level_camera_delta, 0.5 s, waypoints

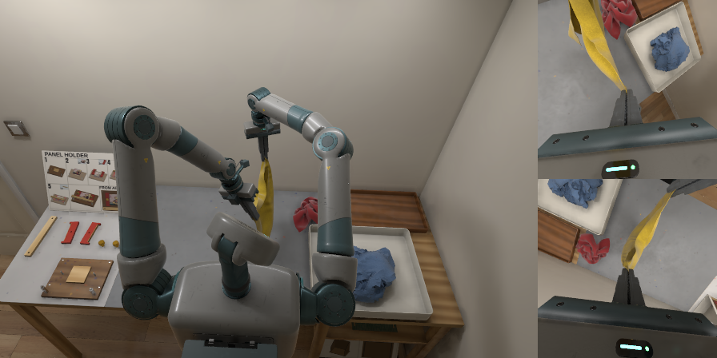R -4 912 1045, 7 100 -3, -97 6 -23, 2. L -36 1001 819, 39 92 0, 84 -36 -41, 2. Base. Camera 1349, 1 70 71, 100 -2 0

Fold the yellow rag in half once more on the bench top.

R514527513503524506498 L527459459490469527498 B500500500
